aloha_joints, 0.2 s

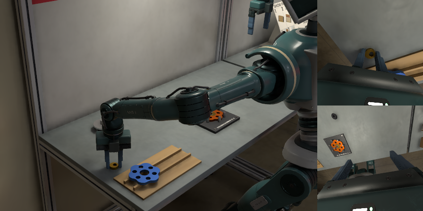R joints 127 52 -91 116 -57 105 -112, 339 -200 331, -1 0 -100, 0 -100 0, 110. L joints 95 87 -115 83 93 -69 -42, 364 580 13, 0 0 -100, -60 -80 0, 29. Torso joints 375. Base. Camera -495 1285 818, 61 -65 -46, -72 -69 3
[1.650, 1.521, -2.007, 1.452, 1.619, -1.213, -0.725, 0.26, 2.210, 0.901, -1.588, 2.018, -0.987, 1.829, -1.951, 1.00, 0.375, 0.000, 0.000, 0.000]

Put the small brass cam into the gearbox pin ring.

[1.671, 1.538, -1.979, 1.469, 1.606, -1.261, -0.722, 0.01, 2.210, 0.901, -1.588, 2.018, -0.987, 1.829, -1.951, 1.00, 0.375, 0.000, 0.000, 0.000]
